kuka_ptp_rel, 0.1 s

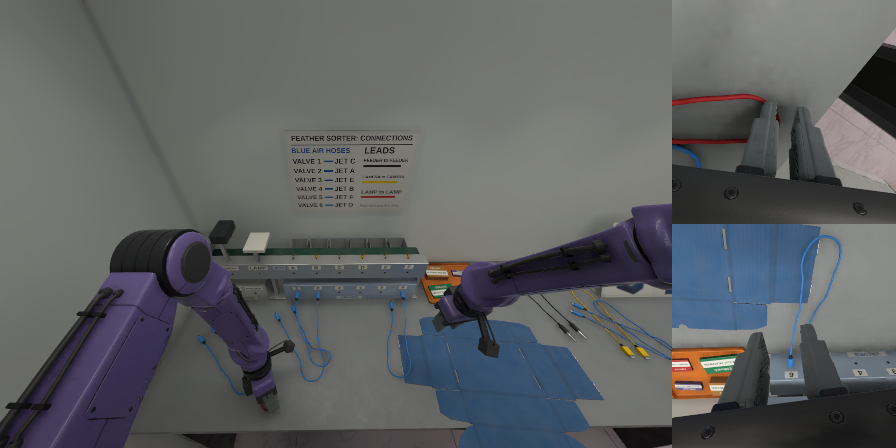R joints 158 11 -3 129 -13 -23 5, 426 -275 243, 17 3 -99, -18 98 0, 30. L joints 111 -1 5 110 27 -25 108, 318 174 25, -33 -18 -93, -81 -45 37, 16. Torso joints 839. Base. Head 0 38. Camera 136 0 787, 79 0 -62, 0 -100 0

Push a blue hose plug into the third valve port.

L: PTP_REL {A1 0.18, A2 -0.02, A3 0.00, A4 0.13, A5 0.02, A6 -0.05, A7 0.04}
